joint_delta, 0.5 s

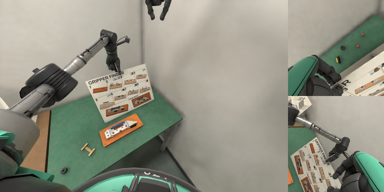R joints 114 12 -74 55 -66 86 157, 498 41 572, 0 0 -100, 26 97 0, 7, tips 16 31 125, 15 63 125, 6 43 74, -10 41 66, -21 39 59. L joints 75 28 -54 50 51 -96 55, 614 278 255, -33 -29 -90, -67 -60 44, 0, tips 15 -39 124, 24 -52 125, 6 -53 125, -10 -40 64, -21 -39 58. Torso joints 400. Base. Camera 85 14 611, 69 12 -71, 17 -99 0

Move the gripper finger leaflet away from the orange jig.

R499501500501500500500499t500500500i500500500m500500500r500500499l500500500 L469571478712489468615500t503475488i496515494m499512493r500500496l501499496 B500500500
